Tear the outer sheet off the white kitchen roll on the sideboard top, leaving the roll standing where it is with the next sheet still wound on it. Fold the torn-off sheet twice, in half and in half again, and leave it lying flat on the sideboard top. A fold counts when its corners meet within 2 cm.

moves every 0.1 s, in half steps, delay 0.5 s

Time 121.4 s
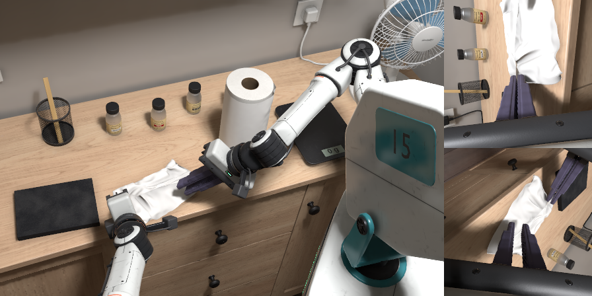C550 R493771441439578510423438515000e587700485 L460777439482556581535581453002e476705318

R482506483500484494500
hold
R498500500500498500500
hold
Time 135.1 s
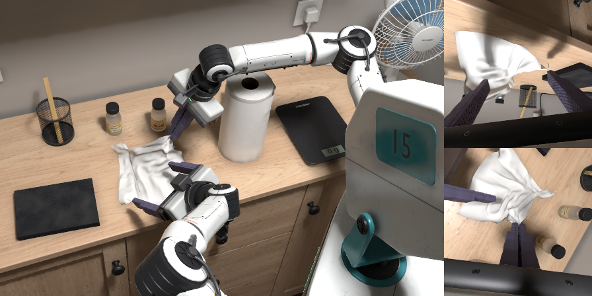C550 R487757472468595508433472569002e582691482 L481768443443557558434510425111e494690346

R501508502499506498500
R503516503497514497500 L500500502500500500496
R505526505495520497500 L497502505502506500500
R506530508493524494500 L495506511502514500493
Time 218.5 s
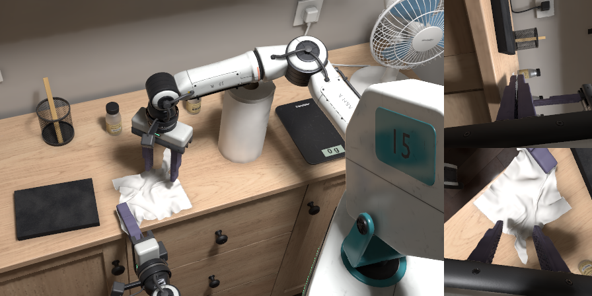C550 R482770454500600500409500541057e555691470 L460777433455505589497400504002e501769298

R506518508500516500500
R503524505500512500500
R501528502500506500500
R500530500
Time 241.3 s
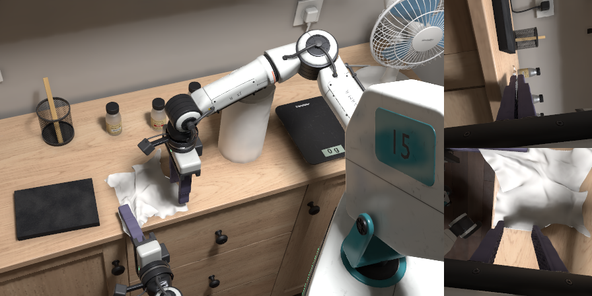C550 R493777446500600500463500593053e560689473 L462777432455505589497400504002e501769297

R504506499500498500500 L498500501
R508506500 L497500505
R516506502499496498500 L496500507
R522506503 L498498510
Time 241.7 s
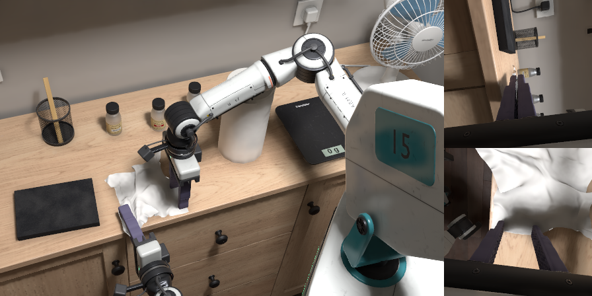C550 R493782446500600500463500593053e559690473 L462777431455505589497400504002e501769297

R526506503500496498500 L497498512
R528506503500494500500 L497500512
R526506503 L496500509
R524506504499496498500 L496498509
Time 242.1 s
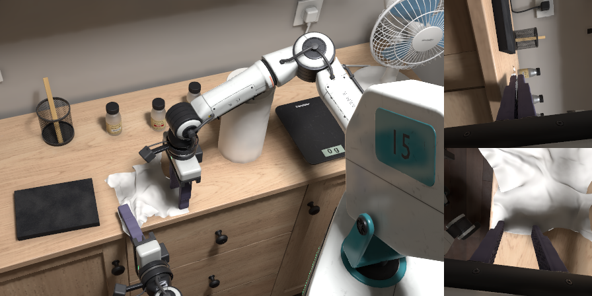C550 R494782446499600500462500593053e560690473 L461777432455505589497400504002e501769298

R520506503500496498500 L496498507
R516506502500496498500 L497500505
R512506503
hold
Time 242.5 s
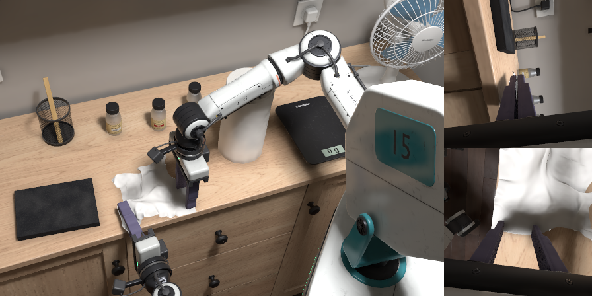C550 R499782446499600500459499591052e564690476 L461777434455505589497400504002e500769300

hold
hold
hold
R496504499
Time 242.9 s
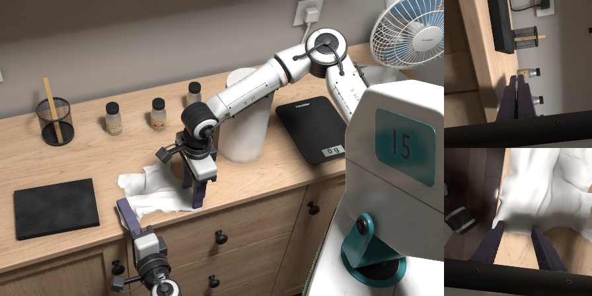C550 R502782446499600500456500590052e566690477 L460776436455505589497400504002e500768301

R490500499
R486484498
R486466498
R484446498500492500500 L502500500
R477442500500482500500
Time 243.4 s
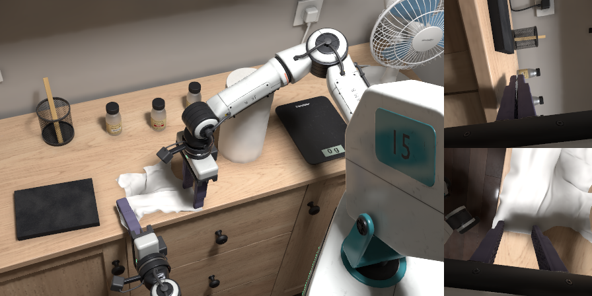C550 R502782446499600500456500590052e566690477 L460776436455505589497400504002e500768301

R467458508500464500500
R459478516500444500500e475498485
R458490520500434500500
R458492520500432500497
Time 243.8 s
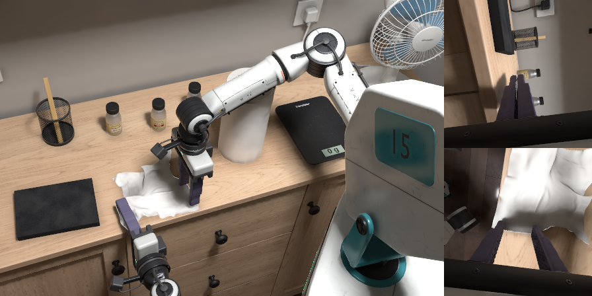C550 R498775446500600500454500589053e565688475 L460776436455505589497400504002e500768301

R456494520500430500500
R455494522500430500500
R456492520501430502500
R456492520501430502500
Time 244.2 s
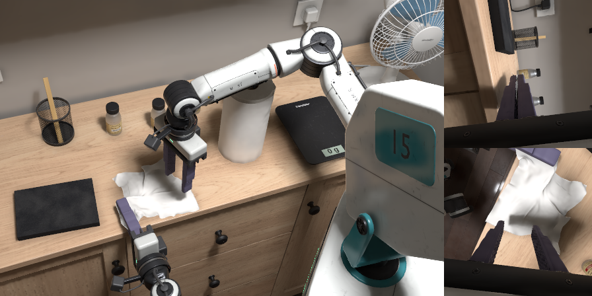C550 R490769449500600500425500566053e560687472 L460776436455505589497400504002e500768301

R455492522501430502500
R458494520500434500500
R467496516500446500500
R475496510501460502500e482500483
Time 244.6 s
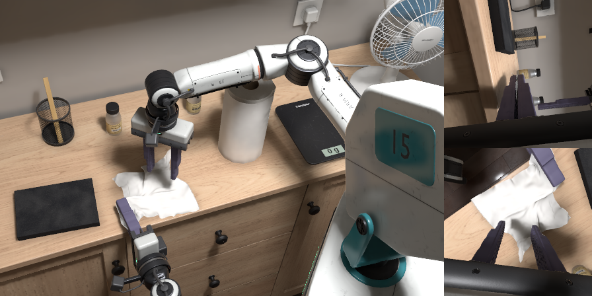C550 R482767453501600499403501526050e555690470 L460776436455505589497400504002e500768301

R486498507501478502500
R495498503
hold
R500500500500500500500
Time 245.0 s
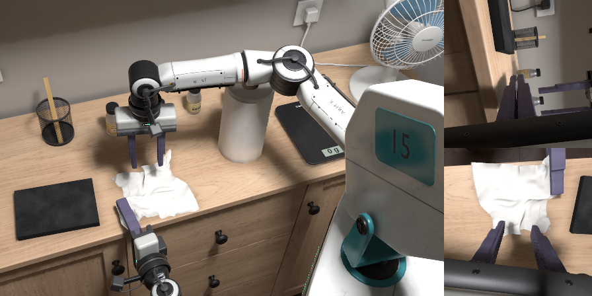C550 R473766457501600500403501476050e548693465 L460776436455505589497400504002e500768301

hold
hold
R502506500500500500510
R504514501500500500521
R506520501
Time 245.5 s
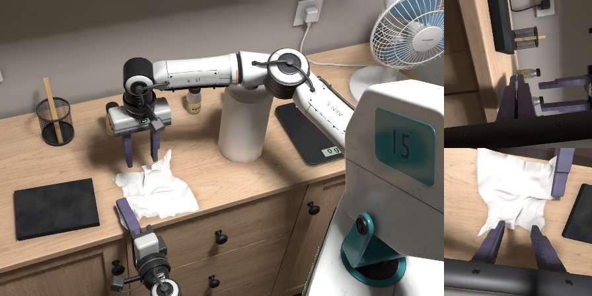C550 R470765458500600500407500463050e545693463 L460776436455505589497400504002e500768301

R506522501500500500530
R506522501
R504522501
R504524501
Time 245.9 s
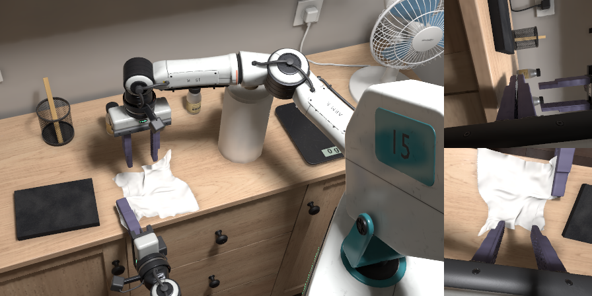C550 R470766459500600500407500463050e545694463 L460776436455505589497400504002e500768301

R504526501
R502528500
R500526500
R500526500
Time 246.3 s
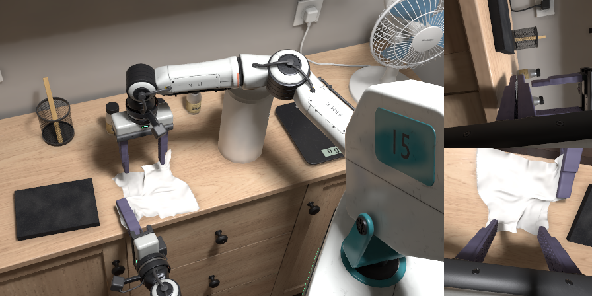C550 R472771459500600500407500463080e546696465 L460776436455505589497400504002e500768301

R500526500
R498524500
R500518500
R500510500
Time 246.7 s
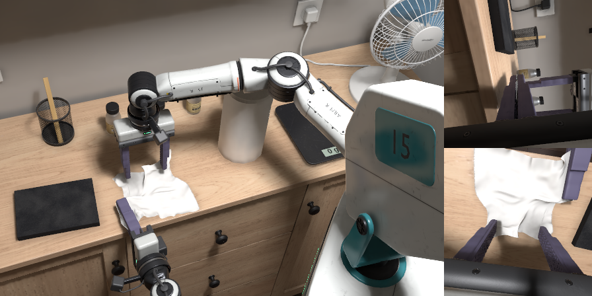C550 R472776459500600500407500463080e546698465 L460776436455505589497400504002e500768301

R500506500500500500510
R500506502500502500500
R500506502500502500519
R499506504500502500500
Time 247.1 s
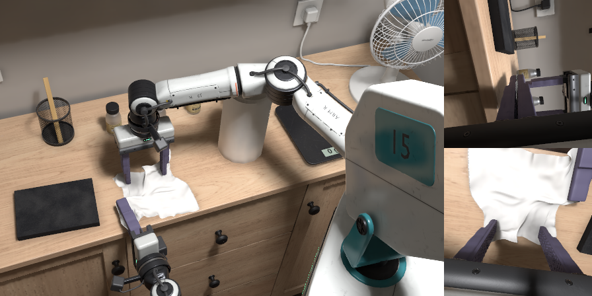C550 R472782459500600500407500463080e545701465 L460776436455505589497400504002e500768301

R501506504500502500510
R501506504
R500506506500502500510
hold
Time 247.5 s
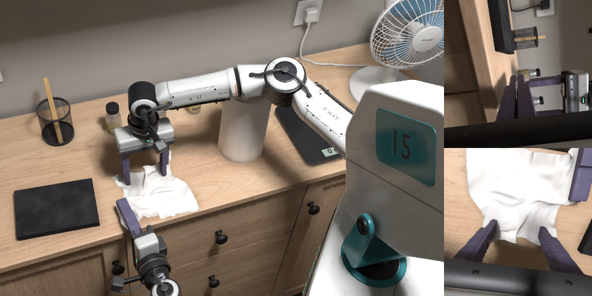C550 R472782459500600500407500463090e545701465 L460776436455505589497400504002e500768301

R500506506500502500510
hold
R500506506
hold
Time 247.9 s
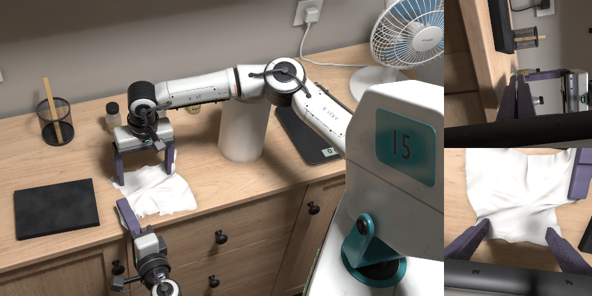C550 R471782459500600500407500464117e545701465 L460776436455505589497400504002e500768301

hold
hold
R499506506500506500500
R496506509500512500500
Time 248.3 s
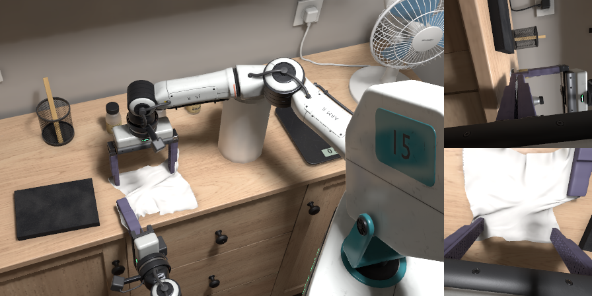C550 R471782460500600500406500465127e545701465 L460776436455505589497400504002e500768301

R495506511500516500500
R495506511500516500500
R496506509500516500500
R496506509500516500500
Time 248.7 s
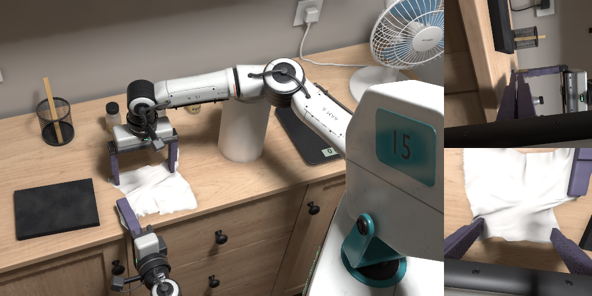C550 R471782460500600500406500466127e545701464 L460776436455505589497400504002e500768301

R496506507500512500500
hold
hold
hold
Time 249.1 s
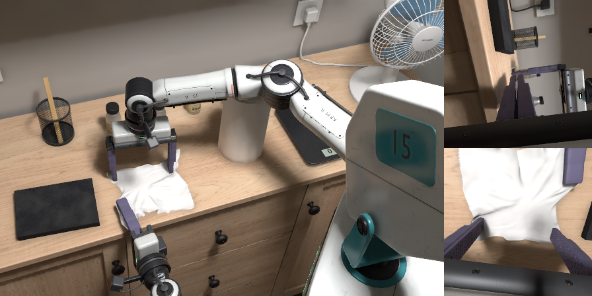C550 R470782462500600500402500478127e544702463 L460776436455505589497400504002e500768301

R501498502
R501486502502500500497
R500464502
R500448500500504502494
R507446498496514501500
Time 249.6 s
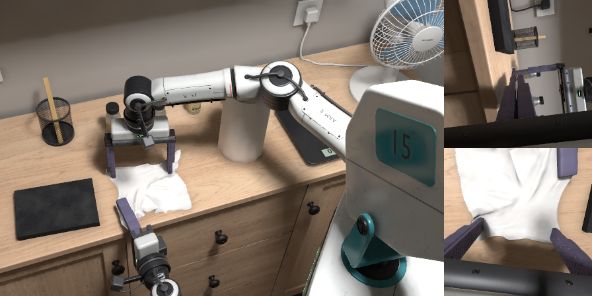C550 R469782463500600500401500483127e543702463 L460776436455505589497400504002e500768301

R514452495491526504500
R521460491484542504500e540476529
R528464488482554508494e552476538
R530468487480560507500e564480541
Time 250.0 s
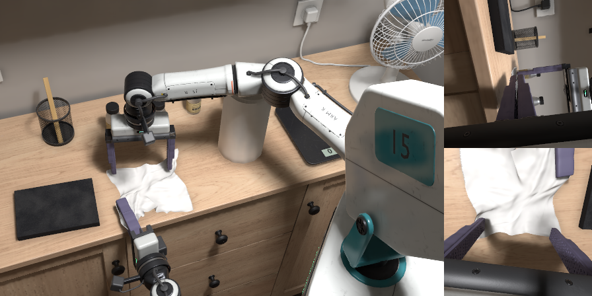C550 R469775463499600500401499484121e544699464 L460776436455505589497400504002e500768301

R532470487477562509496
R530468489477564509500
R530468489478564507500
R527470490480560507500
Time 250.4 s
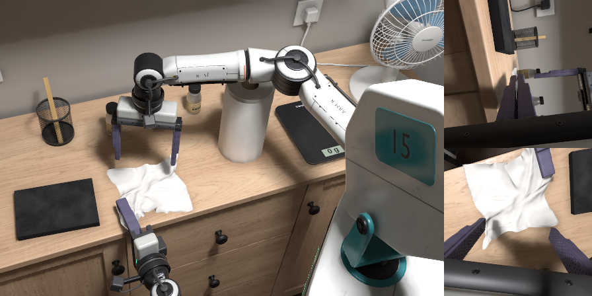C550 R474766461494599491401495514115e553694470 L460776436455505589497400504002e500768301

R525472492482556508500
R520478495484542504500
R514486495489528503500
hold
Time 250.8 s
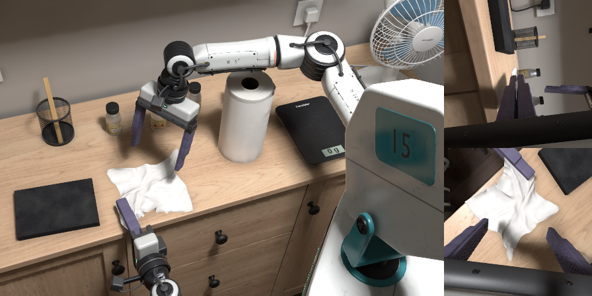C550 R480759458480596482419495559111e568691478 L460776436455505589497400504002e500768301

hold
R500500500
hold
R502502500500502498478
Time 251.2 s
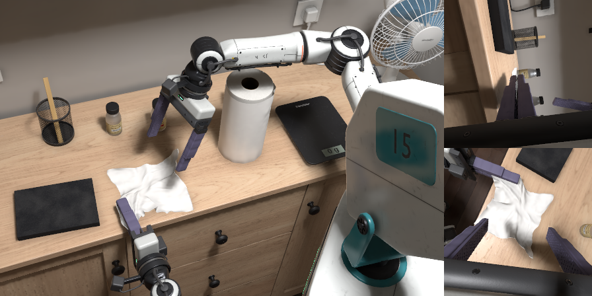C550 R485754457469593479443499582111e580691482 L460776436455505589497400504002e500768301

R503510503503504495500
R507518504504504491460
R511528505508506485469
R515538506511508482470
R517540506511508480500e470486486
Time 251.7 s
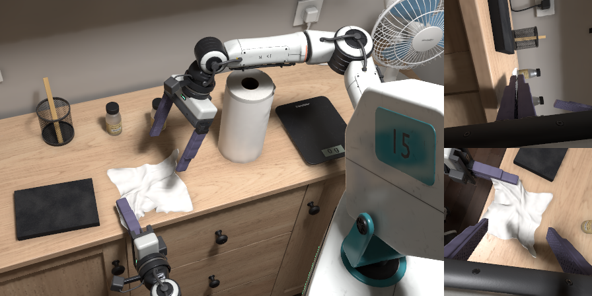C550 R485754457469593479444500583111e580691482 L460776436455505589497400504002e500768301

R519540507512508478480e467488485
R517538506512510478500
R517540506511510480493
R516538508511508482500
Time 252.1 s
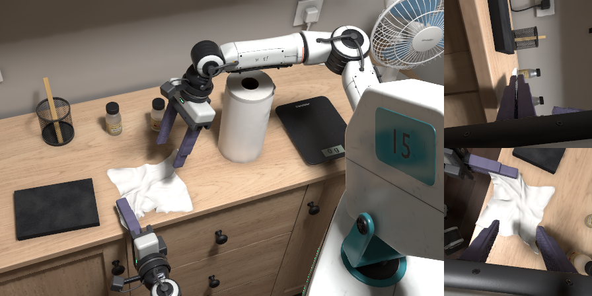C550 R487759458476596485448501585060e576690481 L460776436455505589497400504002e500768301

R513536505510506486500
R508534502506504491500
R504534501
R502532500
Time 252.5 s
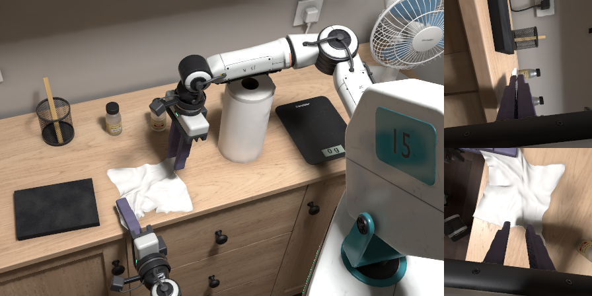C550 R490766459489599493453501588030e570689478 L460776436455505589497400504002e500768301

R500530500
R498526500
R500518500 L500500500500500502500
R500510500 L502494500496502509500
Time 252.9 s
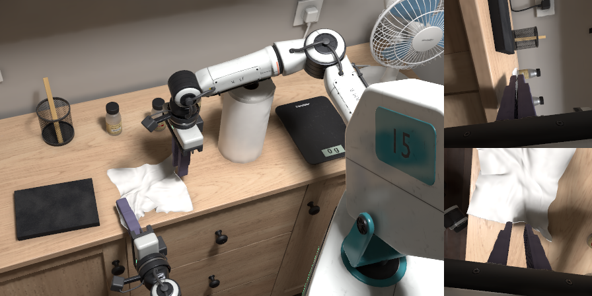C550 R493775460500600500458500591023e565690476 L460776436455505589497400504002e501768301

L504490501491502518500
L505482503483504533500
L507472504478506546500
L509468504474508553500
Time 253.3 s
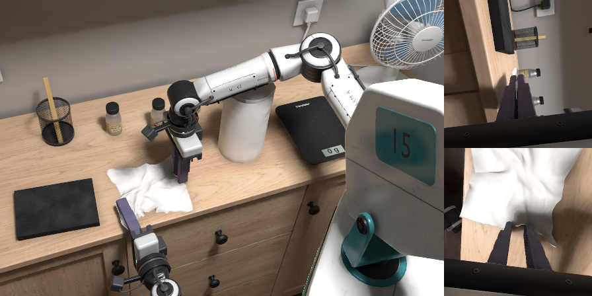C550 R493782460500600500458500591023e563693476 L460776436455505589497400504002e500768301

L513470505472510555500
L519472507473510557500
L523474508475508558500
L528476511475508558500
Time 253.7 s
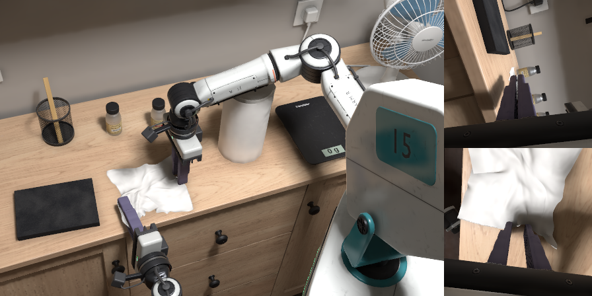C550 R493782460499600500458500591023e564693476 L461773436456505590517402513002e495763301

L532478512475508558500
L534482513475508558500
L536486513475510558500e477448525
L536490513477510558500e481450528
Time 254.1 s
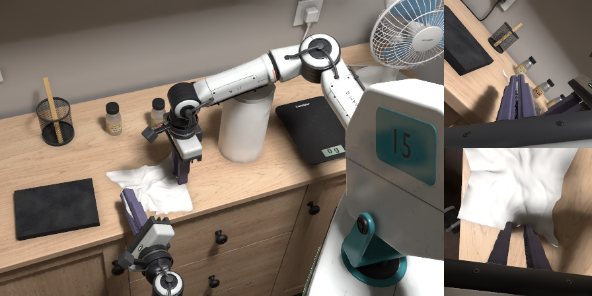C550 R493782460499600500458500591023e564693476 L465767437460505592556423528002e486752301

L538494514477508558500
L540498514479508559500
L540502514479508559500
L540506514478510561500
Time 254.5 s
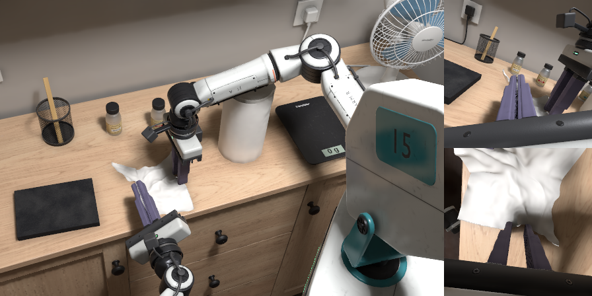C550 R493782460499600500458500591023e564693476 L472762440463505593585460535002e481741306

L538510514478508561500
L536514513481508559500
L534516513481508559500
L530518512481508557500e508470543
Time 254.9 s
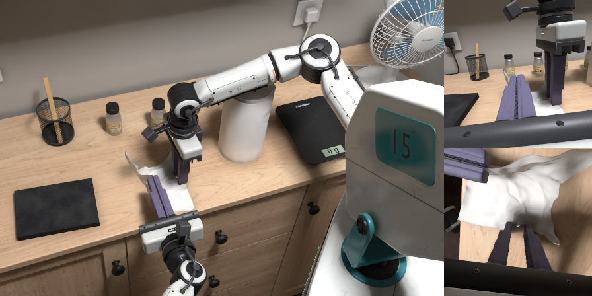C550 R493782460499600500458500591023e564694476 L480761442467505594594507532002e479732313

L528520511483508551500e509472539
L521516507488506540500e509482531
L511512505493504527500
L505506503497502514500
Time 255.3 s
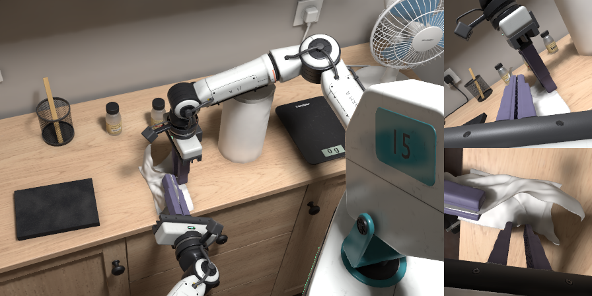C550 R493782460499600500458500591023e564694476 L488763445471505596582553522002e479726321

L502502500
hold
hold
hold
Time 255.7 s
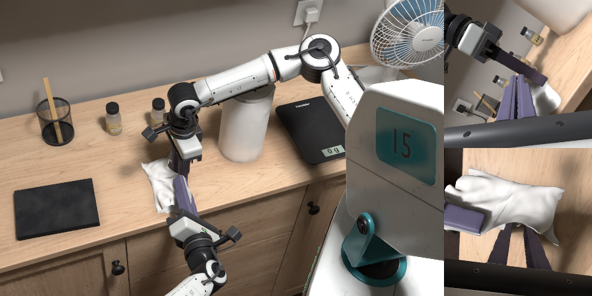C550 R493782460499600500458500591023e564694476 L494767447474505596559580512002e481722328

hold
L501506502496502507500
L503510505494502515500
L504514509494502525500
L505520512492504533500e510508519
L505522512491504537500e508516510
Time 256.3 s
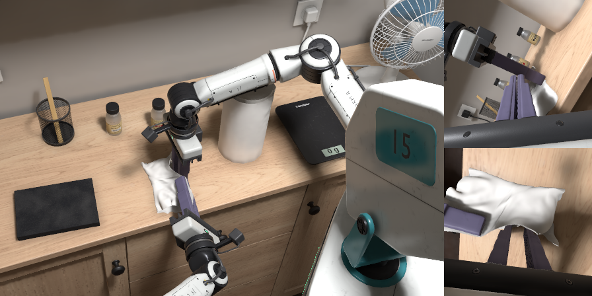C550 R493782460499600500458500591023e564694476 L494767447474505597556582511002e481722328

L506522508489504536500e505520503
L506520508489502536500e505518503
L502518507489502534500e506510508
L503516505491502529500e505508505
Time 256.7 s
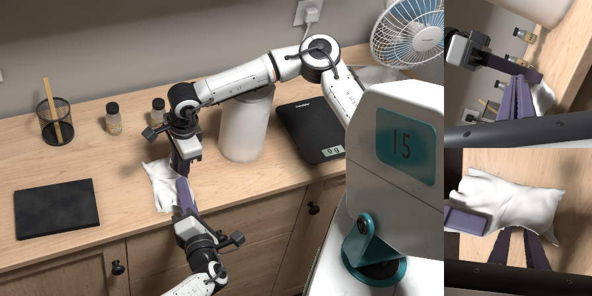C550 R493782460499600500458500591023e564694476 L495770449475505597544590507002e482722331

R500502500 L503512503493502521500e502512499
R504496501 Le501512496
R505486503
R509470506 L498500500500500502500
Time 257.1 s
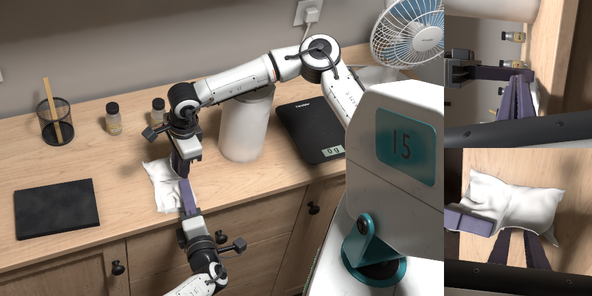C550 R493782460499600500458500591023e564694476 L496774450476506597521598499002e483725332

R512458509500500500519e518478502
R511452513500498500500
R502448515498496501540
R480444522494494509540
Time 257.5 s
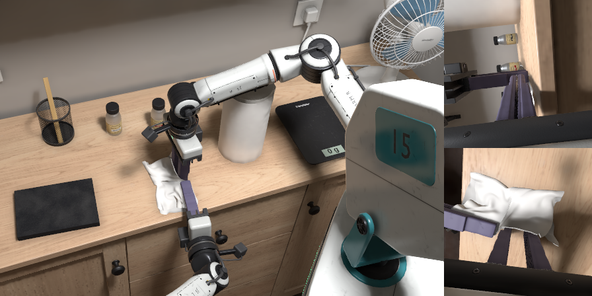C550 R493782460500600500458500591023e564693477 L497776451476507597505600494002e484727332

R459446525492490515540
R455454524492490515523
R465466518495492513500
R481482510
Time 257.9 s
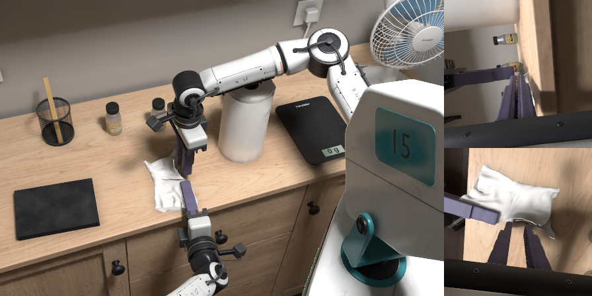C550 R496774462499600500457500590023e568690477 L496776451476507597505600494002e484727332

R493494502500500502500
hold
hold
hold
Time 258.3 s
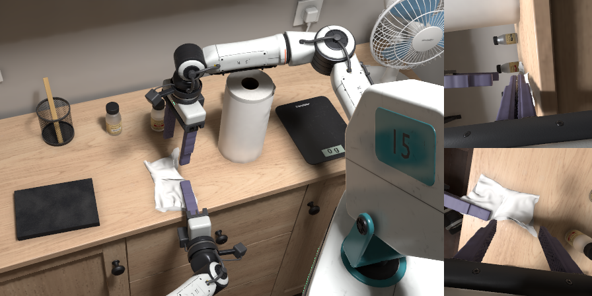C550 R488761468490599494451500587080e570689478 L496776451476507597505600494002e484727332

hold
R492512482501506496495
R486524459502514492490 L500500500500502500500
R478534441505520489500 L500500498500506500500
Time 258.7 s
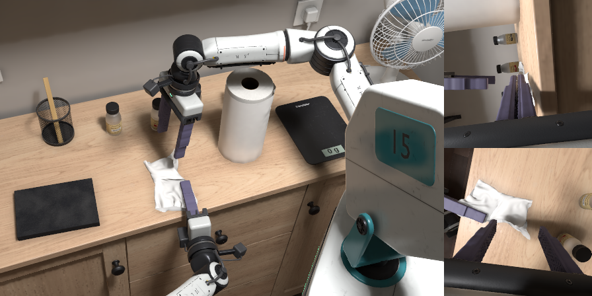C550 R486760468488599493450500587080e569689478 L496776451476507597505600494002e484727332

R476538432505524489487e438490461 L499500498500508500500
R476540432505526489500e436498459 L498500500500508500500
R478540439505522489500e442508461 L500498500500508500500
R487540462504514493500e459512473 L500498500500508500500
R494538484e482512489
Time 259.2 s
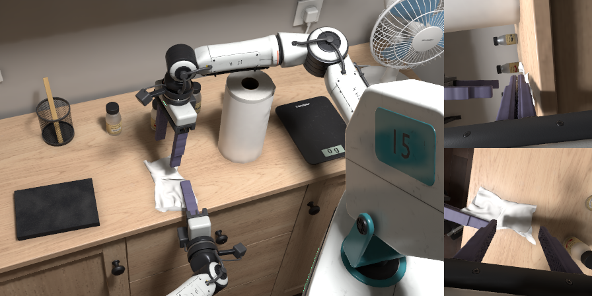C550 R484764461493600496458501591070e562688474 L497776451478507597505600494002e484727332

R499536498
R500536500
R500530500
R500520500
